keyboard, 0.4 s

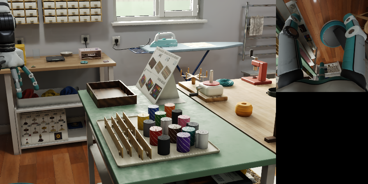R -489 348 1228, 0 100 0, -59 0 81, 158, tips 0 -90 147, 85 -28 147, 53 73 147, -53 73 147, -85 -28 147. Base. Camera 1396, 0 28 96, 100 1 0

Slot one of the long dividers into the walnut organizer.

> d2 f1 s2 B 14 -73 0.0
